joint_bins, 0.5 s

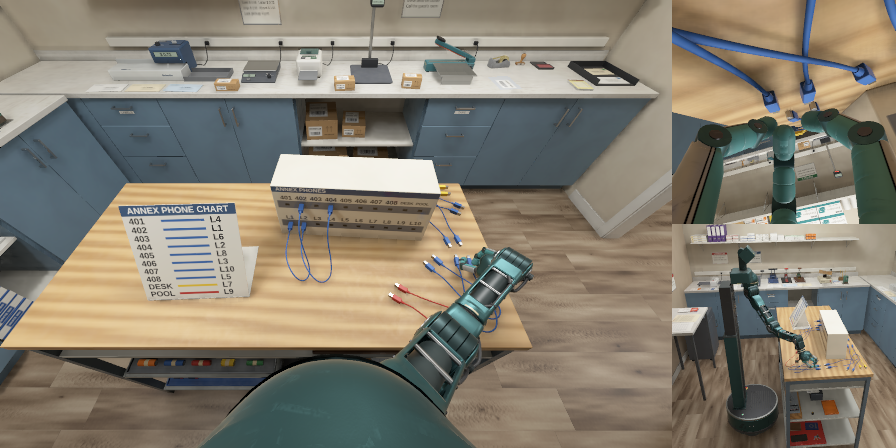R joints 50 41 53 -4 -65 -80, 554 -433 49, 76 2 -66, 48 66 57, 20, tips 0 -16 153, 24 14 152, 10 -6 134. Torso joints 759. Base. Head 0 50. Camera 107 0 749, 64 0 -77, 0 -100 0

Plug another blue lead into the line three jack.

129 130 120 122 136 129 35 128 128 128 128 128 128 128 128 128 128 128 128 128 128 128
